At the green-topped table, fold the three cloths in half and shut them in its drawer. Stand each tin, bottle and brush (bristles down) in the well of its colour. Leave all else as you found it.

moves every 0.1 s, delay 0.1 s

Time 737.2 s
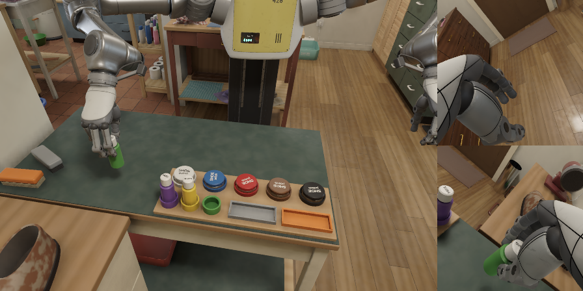C539 R436609387499600498491498400027t515530634i526572635m507573635r489546560e393550492 L638612405500600500494500600042t514479635i525420635m507420635r488419631e687525495

R540497499500498500500t501518495
R541498498500498500500t501518495e511508476
R541498496500498500500t501518495e514507473
R542499495500497500500t501518495
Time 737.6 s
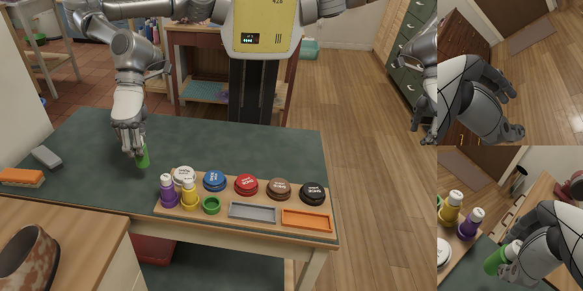C539 R453609386500600498494498400027t515530634i526572635m507573635r489546560e397553484 L638612405500600500494500600042t514479635i525420635m507420635r488419631e687526496

R543498494t501518495
R543499494500498499500t501518495
R543499493500498500500t501518495
R542499493500498500500t501518495
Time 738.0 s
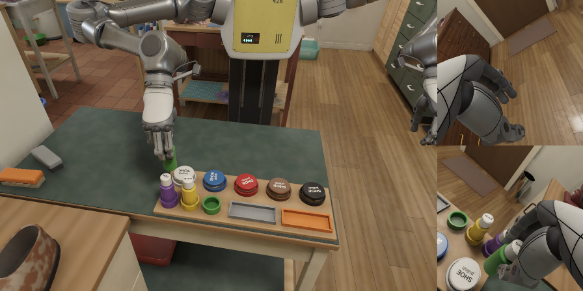C539 R472609383500600498497498400027t515530634i526572635m507573635r489546560e404557472 L638612405500600500494500600042t514479635i525420635m507420635r488419631e687525496

R540499494500498500500t501518495e524506472
R536499494500498500500t501518495
R531499493499498500500t501518495
R526502487499498500500t501518495
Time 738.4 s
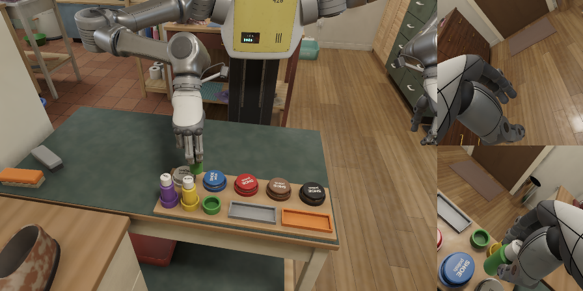C539 R488609380500600499500499400027t515530634i526572635m507573635r489546560e414560460 L639612405500600500494500600042t514479634i525420635m507420635r488419631e687525496

R521504480t501518495
R514508474500499499500t501518495
R508511473t501518495
R502511478499499500500t501518495
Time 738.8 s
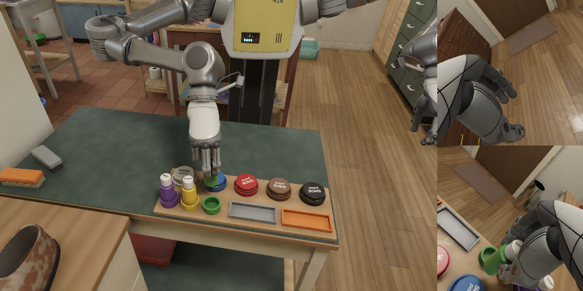C539 R496611371500600499502499400027t515530634i526572635m507573635r489546560e423564452 L639612405500600500494500600042t514479635i525420635m507420635r488419631e687525496

R499511485t501518495
R498509491t501518495
R498507494t501518495e504501497
Rt501518495e502499498
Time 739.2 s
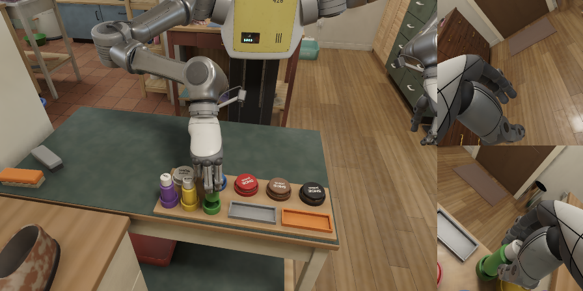C539 R497616364500600498503499400027t515530634i526572635m507573635r489546560e427567450 L639612405500600500494500600042t514479635i525420635m507420635r488419631e687525496

Rt501518495
R499499501t501518495
R499499501t501518495
Rt501518495
Rt501518495
R498499501t501518495
Rt501518495
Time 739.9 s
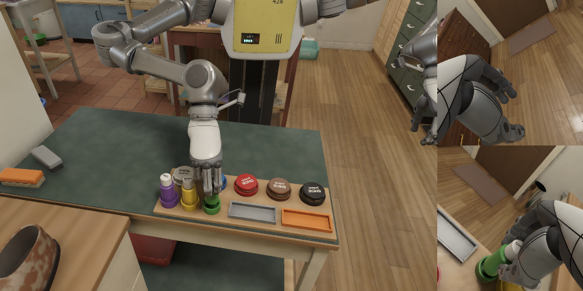C539 R497617364500600498503498400027t515530634i526572635m507573635r489546560e427566449 L639612405500600500494500600042t514479635i525420635m507420635r488419631e687526496

Rt501518495
Rt501518495
Rt501518495
Rt501518495
R499500501t501518495
R499502501t501518495
R499504501t501518495
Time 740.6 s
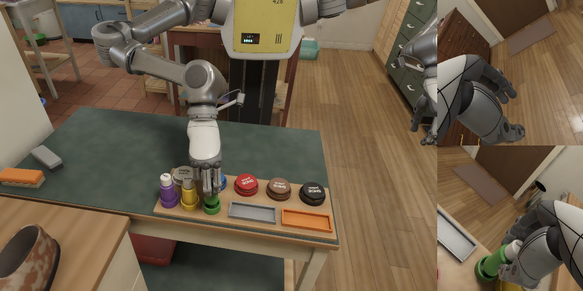C539 R496617364500600498503498400027t515530634i526572635m507573635r489546560e427566449 L639612405500600500494500600042t514479635i525420635m507420635r488419631e687526496

R499505501t501518495m499492498
R500506501t501518495
R500508501t501518495
R499508502t501518495m500492497
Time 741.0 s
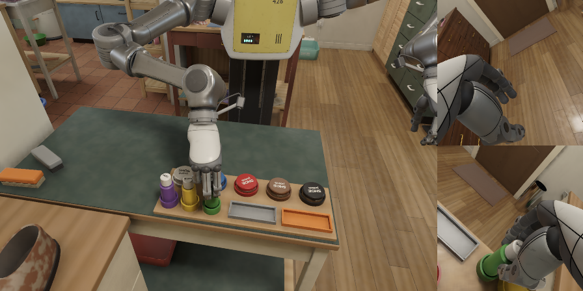C539 R496620364500600498503498400027t515530634i526572635m507573635r489546560e428568450 L639612405500600500494500600042t514479634i525420635m507420635r488419631e687526496

R499507502t501518495
R500505501t501518495
R500503501t501518495
Rt501518495
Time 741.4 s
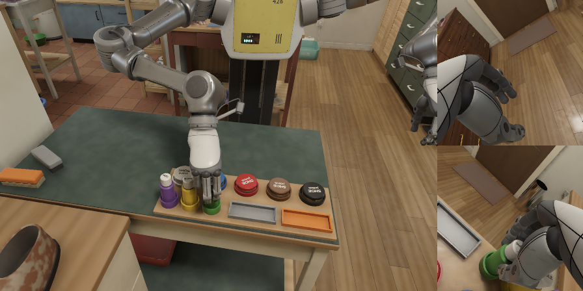C539 R496623364500600498503498400026t515530634i526572635m507573635r489546560e428570450 L639612405500600500494500600042t514479635i525420635m507420635r488419631e687526496

Rt501518495
R499499501t501518495
Rt501518495
Rt500518495
Rt500509498i499496499m500496499
Rt500501500i500499500m500499500
Rt500499500i500501500m500501500
hold
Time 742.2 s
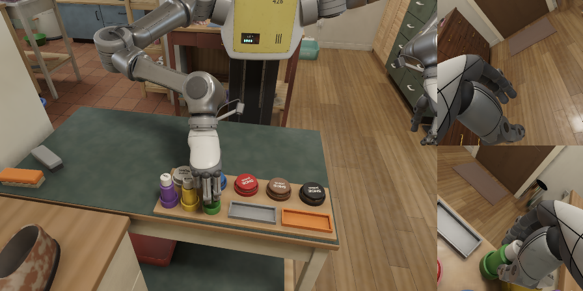C539 R496623364500600498503498400028t515529634i526572635m507573635r489546560e428570450 L639612405500600500494500600042t514479634i525420635m507420635r488419631e687526496

Rt500500499i500501500m500501500
Rt500499500i500501500m500501500
Rt499496500i500504500m500504500
hold
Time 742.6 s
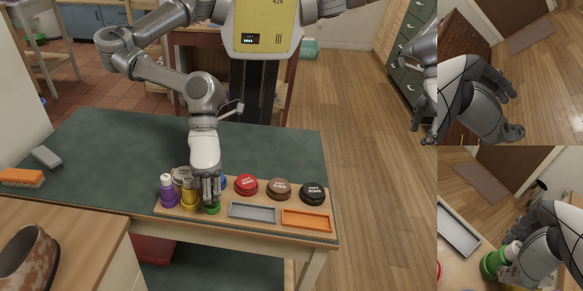C539 R496623364500600498503498400031t515527634i526574635m507575635r489546560e428570450 L639612405500600500494500600042t514479635i525420635m507420635r488419631e687526496

Rm500502500r500499502
Rr500499505
Rt500497500i500503500m500502500r500499506
Rt499494500i500506500m500506500r500499506
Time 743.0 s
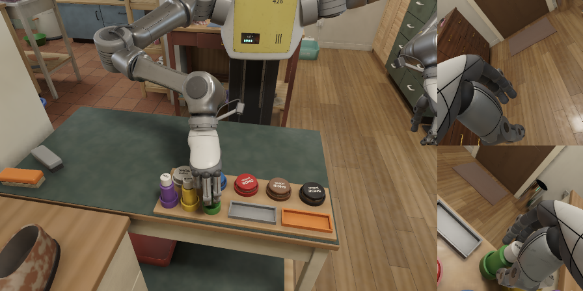C539 R496623364500600498503498400038t514524634i526577635m507578635r489545562e428570450 L639612405500600500494500600042t514479635i525420635m507420635r488419631e687526496

Rt499494500i500506500m500507500r500499505
Rr500499505
Rr500499503
hold
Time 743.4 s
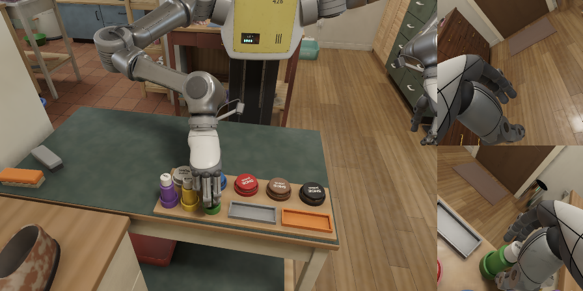C539 R496623364500600498503498400050t513518634i526584635m507584635r489544570e428570450 L639612405500600500494500600042t514479635i525420635m507420635r488419631e687526496

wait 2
R499494501t500498500i500502500m500501500
R499487501
R500480501t499497500i500504500m500503500
R498475502t500499500i500501500m500501500
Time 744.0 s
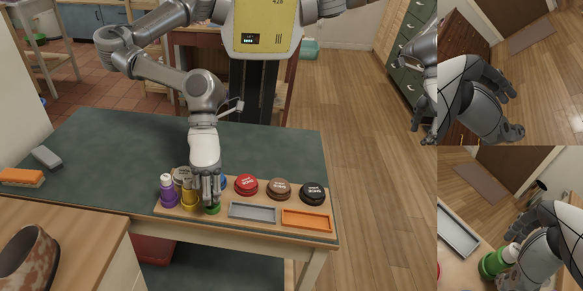C539 R496621364500600498503498400053t513516634i526585635m507586635r489543571e428569450 L639612405500600500494500600042t514479635i525420635m507420635r488419631e687526496

R491470506500501500500t500498500i500502500m500502500
R482469510500502500500
R475478514500503500500e482485513
R470491516501504500500e480490516
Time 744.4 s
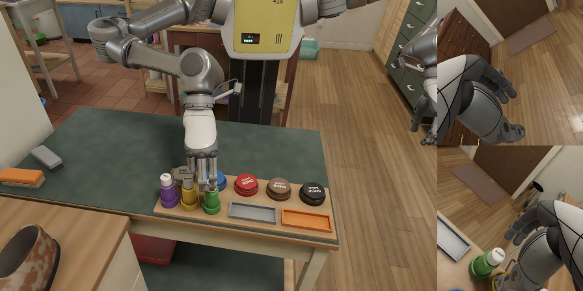C539 R493610366500600497501498400058t513514634i526588635m507588635r489543571e424563451 L639612404500600500494500600042t514479634i525420635m507420635r488419631e687526496

R464499517501506500500e478494519
R460501518501507500500
R456499520500508500500
R453500521500508500500
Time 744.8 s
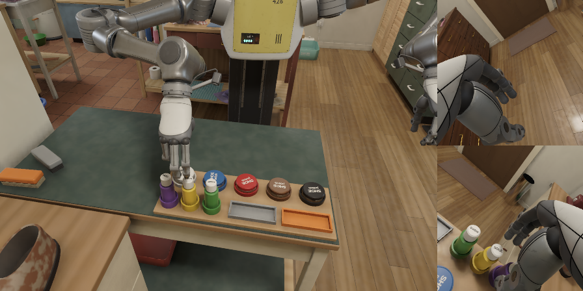C539 R479608372500600498493498400058t513514634i526588635m507588635r489543571e414560460 L639612405500600500494500600042t514479635i525420635m507420635r488419631e687526496

R453500521500508500500
R453501520501508500500e478489528
R454501518501508500500
R456500517500508500500
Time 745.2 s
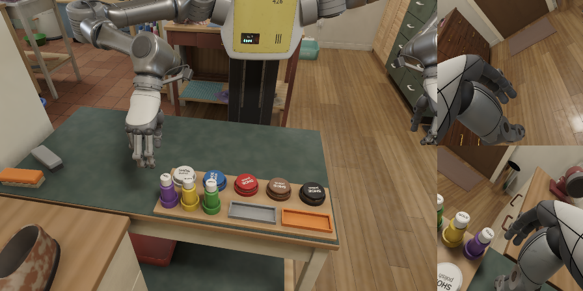C539 R459608381500600498482498402058t513514634i526588635m507588635r489543571e403557474 L638612405500600500494500600042t514479635i525420635m507420635r488419631e687526496

R456502517500508500500
R456502516500508500500
R455504516501507500500
R455505516501507500500
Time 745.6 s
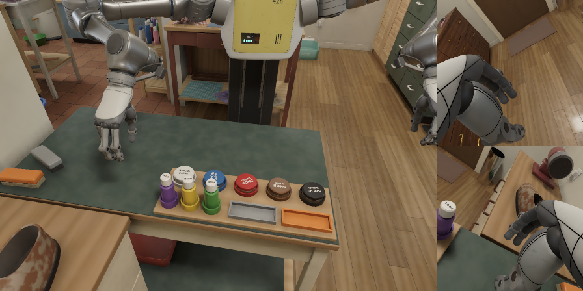C539 R440609387500600498470498405058t513514634i526588635m507588635r489543571e396553487 L638612405500600500494500600042t514479635i525420635m507420635r488419631e687526496

R454506516500508500500
R455507516500508501500
R456507516500507501500e494489521
R456507515500507500500
